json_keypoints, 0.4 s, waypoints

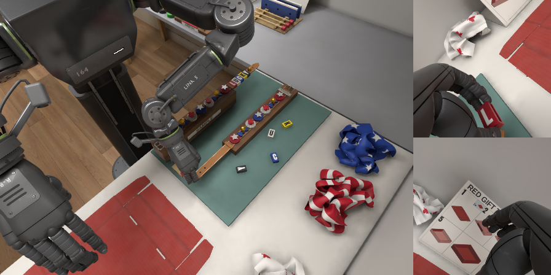R 572 -222 400, 0 0 -100, 100 0 0, 81, tips 13 -10 103, 18 89 104, 3 89 105, -11 90 102, -24 88 86. L 475 -19 95, -1 0 -100, -100 6 1, 27, tips 12 -19 104, 20 -59 105, 6 -58 105, -9 -36 47, -18 -35 42. Base. Camera 772 -135 723, -46 31 -83, 67 74 -9
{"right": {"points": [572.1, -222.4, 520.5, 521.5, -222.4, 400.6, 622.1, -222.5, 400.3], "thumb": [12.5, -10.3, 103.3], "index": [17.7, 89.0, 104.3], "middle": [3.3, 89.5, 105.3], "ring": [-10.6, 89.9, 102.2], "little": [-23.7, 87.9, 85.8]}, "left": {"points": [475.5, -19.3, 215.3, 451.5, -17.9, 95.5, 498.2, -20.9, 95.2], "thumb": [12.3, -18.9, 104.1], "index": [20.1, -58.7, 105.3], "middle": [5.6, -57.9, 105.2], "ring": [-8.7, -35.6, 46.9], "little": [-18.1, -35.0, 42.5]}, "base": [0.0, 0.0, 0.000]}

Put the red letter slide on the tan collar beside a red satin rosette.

{"right": {"points": [571.9, -221.9, 520.5, 521.4, -222.0, 400.6, 622.0, -222.1, 400.4]}, "left": {"points": [477.7, -30.0, 165.2, 461.7, -29.5, 45.2, 493.8, -30.9, 45.2], "thumb": [15.3, -31.9, 102.1], "index": [19.2, -51.3, 103.6], "middle": [5.3, -52.3, 103.4], "ring": [-8.9, -35.8, 46.7], "little": [-17.5, -34.0, 43.2]}, "base": [-0.1, 0.0, 0.000]}
